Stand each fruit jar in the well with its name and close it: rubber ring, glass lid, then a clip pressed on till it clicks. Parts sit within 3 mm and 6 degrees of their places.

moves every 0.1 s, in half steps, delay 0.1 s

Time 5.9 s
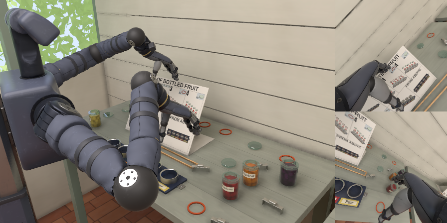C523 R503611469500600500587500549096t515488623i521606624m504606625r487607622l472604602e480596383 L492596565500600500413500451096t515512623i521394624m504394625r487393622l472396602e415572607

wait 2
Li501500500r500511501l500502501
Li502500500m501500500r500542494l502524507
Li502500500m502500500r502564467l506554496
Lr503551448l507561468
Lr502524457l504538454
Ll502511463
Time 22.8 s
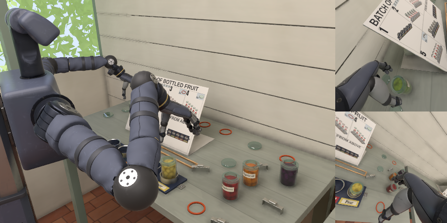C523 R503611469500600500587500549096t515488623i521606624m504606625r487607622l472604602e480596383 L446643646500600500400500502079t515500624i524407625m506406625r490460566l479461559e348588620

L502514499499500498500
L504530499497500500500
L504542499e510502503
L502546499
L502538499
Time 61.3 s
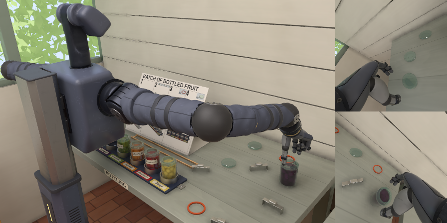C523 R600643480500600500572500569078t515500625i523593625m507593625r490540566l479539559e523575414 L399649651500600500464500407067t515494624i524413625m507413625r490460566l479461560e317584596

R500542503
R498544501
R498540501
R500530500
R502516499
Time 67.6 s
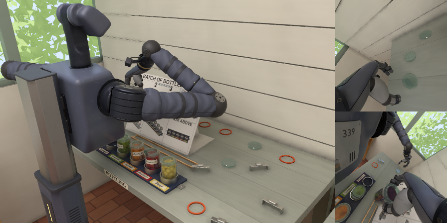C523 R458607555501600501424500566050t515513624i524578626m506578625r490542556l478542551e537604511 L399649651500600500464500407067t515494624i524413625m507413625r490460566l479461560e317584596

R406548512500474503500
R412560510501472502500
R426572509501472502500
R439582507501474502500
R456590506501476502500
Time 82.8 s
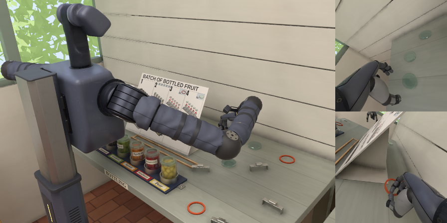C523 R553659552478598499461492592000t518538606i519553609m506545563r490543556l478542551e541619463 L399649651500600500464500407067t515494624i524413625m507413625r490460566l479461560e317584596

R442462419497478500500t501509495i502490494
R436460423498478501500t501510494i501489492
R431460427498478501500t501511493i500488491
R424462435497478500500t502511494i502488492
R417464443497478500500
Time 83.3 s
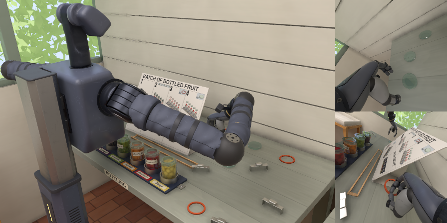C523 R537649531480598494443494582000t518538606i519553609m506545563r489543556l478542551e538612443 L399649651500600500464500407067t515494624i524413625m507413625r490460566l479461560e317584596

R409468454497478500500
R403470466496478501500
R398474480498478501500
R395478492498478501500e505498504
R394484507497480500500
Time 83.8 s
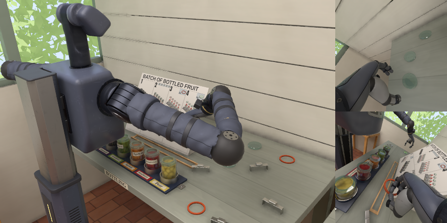C523 R511641520484598488428496569000t518538606i520553609m506545563r489543556l478542551e536605434 L399649651500600500464500407067t515494624i524413625m507413625r490460566l479461560e317584596

R393490519497480500500
R396494530497478500500t502510495i502490493
R400496537499478498500t501509496i501491494
R399498543500478500500t501505498i501494496
R399498546500478500500
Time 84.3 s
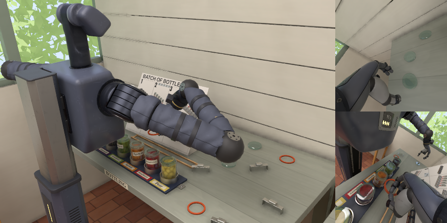C523 R484639526488598483415499553000t518538606i521553609m506545563r489543556l478542551e540615452 L399649651500600500464500407067t515494624i524413625m507413625r490460566l479461560e317584596

R402500546499480498500t501505497i500493495
R403502545500480497500t501507496
R406508542502480499500t501508495i501492494
R417516537500482500500t501509495i500490493
R441526525500486500500t501510494i500489492
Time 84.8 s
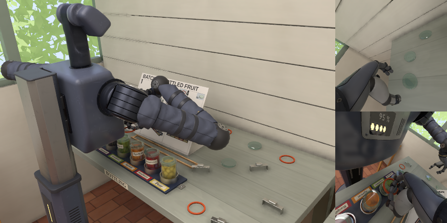C523 R457640538494598480406501535000t518538606i519553609m506545563r489543556l478542551e537625488 L399649651500600500464500407067t515494624i524413625m507413625r490460566l479461560e317584596

R465530514502490499500t503512494
R486520505
R497508500501498502500t502510495i502490493
Rt501506497i500493495
Rt501505498i501494496
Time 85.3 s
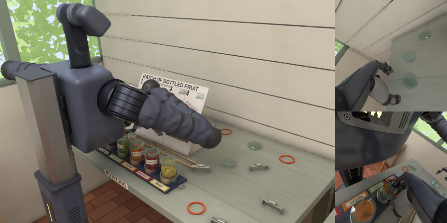C523 R451645541495598480404501529000t518538606i519553609m506545563r489543556l478542551e531629498 L399649651500600500464500407067t515494624i524413625m507413625r490460566l479461560e317584596

Rt502505497
hold
R500500500499500498500
R500506500489502496500
R498512501481502492500
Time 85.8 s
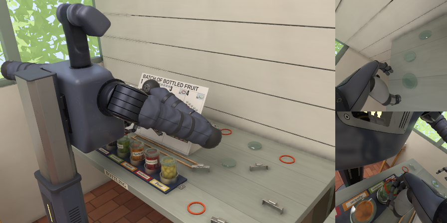C523 R451645541496598479404502529000t518537606i519553609m506545563r489543556l478542551e531629498 L399649650500600500464500407067t515494624i524413625m507413625r490460566l479461560e317584596

R498516501485502494500
R498516501
R502512499
hold
R503500498
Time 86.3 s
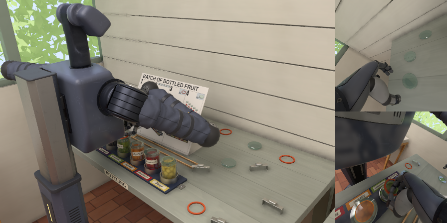C523 R451649541499596471405508530000t518537606i519553609m506545563r489543556l478542551e530629501 L399649651500600500464500407067t515494624i524413625m507413625r490460566l479461560e317584596

R504500499t501504498i501496497
Rt500501499i500499499
Rt500499500i500501500
Rt500497500i500502500
Rt500496500i500504500
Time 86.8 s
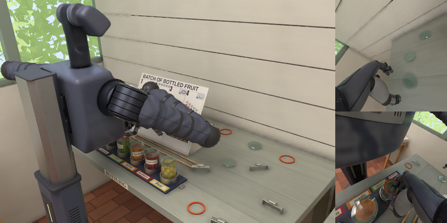C523 R452649540499596471405508530000t518537606i519553609m506545563r489543556l478542551e530629500 L399649651500600500464500407067t515494624i524413625m507413625r490460566l479461560e317584596

Rt500493501i499509500m500499504r500499502l500499501
Rt500497500m500498507r500498506l501498505
Ri499505499m500498507r500499505l501499504
Rm500500506r500499503l501498504
Rm500501505r500500502l501499504
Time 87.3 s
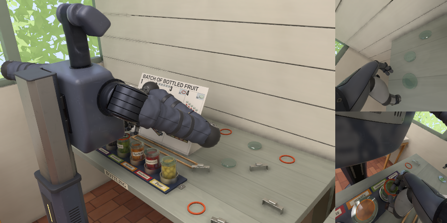C523 R451649540499596471405508530005t518532606i518562608m506543570r490541561l478540555e530629500 L399649651500600500464500407067t515494624i524413625m507413625r490460566l479461560e317584596

Rl501499504
Rm500500502r500500502
Rr500500502
R502496499r500500502l500500501
R506474495500502500500r500500502
R520454490502506499500
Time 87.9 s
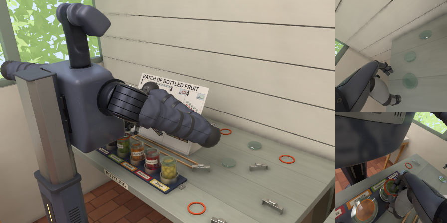C523 R452649540499596471405508530005t518532606i518562608m506543574r490541564l479539559e530629500 L399649651500600500464500407067t515494624i524413625m507413625r490460566l479461560e317584596

R551456478504514499500
R583470463506520501500r500499501
R600484453507522502500
R603494450507522502500
R602500452506520501500
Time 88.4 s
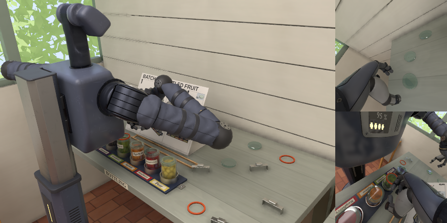C523 R467640534495597476410506543005t518532606i518562608m506543574r490540566l478539560e539622481 L399649651500600500464500407067t515494624i524413625m507413625r490460566l479461560e317584596

R600500456506520501500
R602500459507522499500
R605504462506522498500
R605508469506522498500
R608510479506522498500
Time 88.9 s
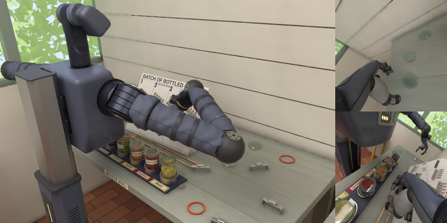C523 R495640523490598484421502561005t518532606i518562608m506543574r490540566l478539560e539610444 L399649651500600500464500407067t515494624i524413625m507413625r490460566l479461560e317584596

R608516495506520498500
R606520509506520498500
R604526523506522498500
R599530537508522497500
R589534550508522497500
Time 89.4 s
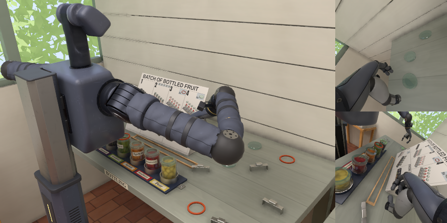C523 R524644523488599492434498576006t518532606i518562608m506543574r490540566l478539560e536604433 L399649651500600500464500407067t515494624i524413625m507413625r490460566l479461560e317584596

R582536560506522495500e515530549
R574538569506522495500
R569538576506522495500
R564540579506522495500
R562540583506522495500
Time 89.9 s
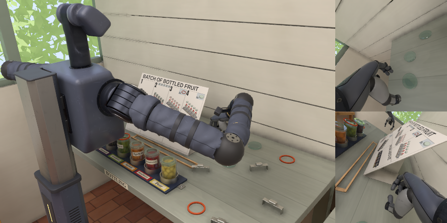C523 R546654540490600500451495587006t518532606i518562608m506543574r490540566l478539560e539613446 L399649651500600500464500407067t515494624i524413625m507413625r490460566l479461560e317584596

R559540586508522494500
R556538586507522492500
R548534579505520494500
R538528572504518495500
R526522566504514495500
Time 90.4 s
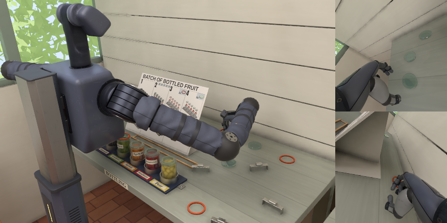C523 R562665561495600507469492595006t518532606i518562608m506543574r490540566l478539560e540621466 L399649651500600500464500407067t515494624i524413625m507413625r490460566l479461560e317584596

R513518563505508496500e499504554
R499510557503504498500
R488504547
R488500527
hold
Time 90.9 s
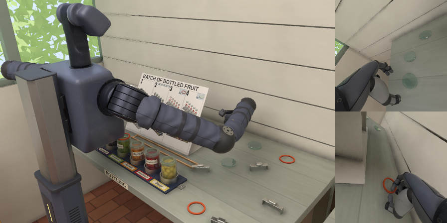C523 R565669577497600509476490596006t518532606i518562608m506543574r490540566l478539560e539623480 L399649651500600500464500407067t515494624i524413625m507413625r490460566l479461560e317584596

hold
hold
R498512501
R498522501500502500500
R498522501
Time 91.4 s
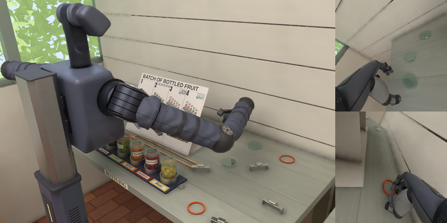C523 R564670578498599510476490596006t518532606i518562608m506543574r490540566l478539560e539623480 L399649651500600500464500407067t515494624i524413625m507413625r490460566l479461560e317584596

R500516500
R500510500
Rt500499501
hold
Rt499503501i500496500
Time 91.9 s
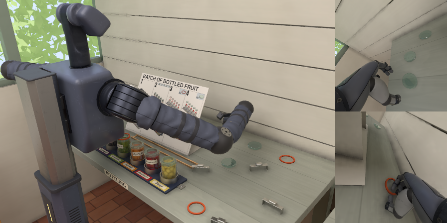C523 R564673578498599510477490597005t518532605i518562608m506543574r490540566l478539560e538625481 L399649650500600500464500407067t515494624i524413625m507413625r490460566l479461560e317584596

Rt499504501i500495500
Rt500504501
Ri500495500
Ri500495500
Rt500501501i500495500
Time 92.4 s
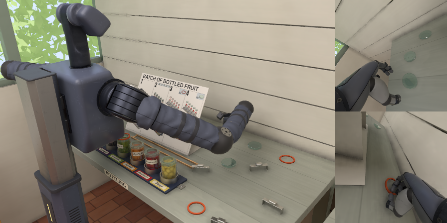C523 R564673578498599510477490597000t517537606i518556608m506543574r490540566l478539560e538625481 L399649650500600500464500407067t515494624i524413625m507413625r490460566l479461560e317584596

Rt500502501i501495500
hold
Rt500501499i500498498
Rt501502498i501497497m500500498r500501498l500500498
Rt501504498i501495497m500500497
Rr500500497l501501498
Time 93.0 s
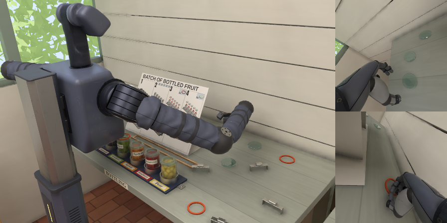C523 R564673578498599510477490597000t518537605i519553608m507543573r490540565l478539559e538625481 L399649651500600500464500407067t515494624i524413625m507413625r490460566l479461560e317584596

Rm500500498r500500498l501501498
hold
Rt501505498i501494497m500500498r500501498l500500498
R499502498t501506497m500500497r500501498
R499496498t501507497i501493496r500501498l500500498
R500486497
R504472489t501508496i501492495m500501498r500500498l500501499
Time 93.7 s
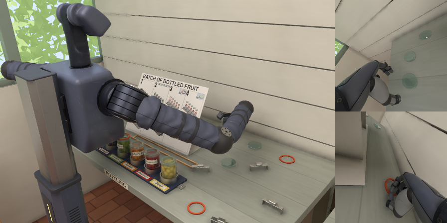C523 R564673578498600510476490597000t518537606i520553608m507544568r490541561l478540555e538625481 L399649651500600500464500407067t515494624i524413625m507413625r490460566l479461560e317584596

R507468477
R508474461502498499500t501509495i502490494r500501498l500501499
R502484448500494500500
R486484440498486501500t501511494i502489493m500500498r500501498l501500498
R471476436498480501500
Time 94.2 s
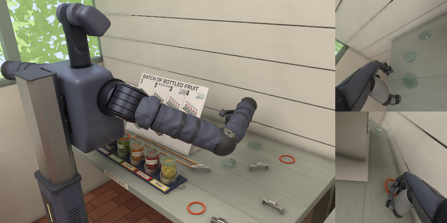C523 R565666570498599510474490596000t518537606i519553609m507545566r490542559l478541553e540622473 L399649651500600500464500407067t515494624i524413625m507413625r490460566l479461560e317584596

R456468427497474500500t502512493i503488492m500500498l500501499
R446464420497470500500e501474426
R439462418497468500500
R437462419497468500500m500501499r500501499l500500499
R436462421497468500500
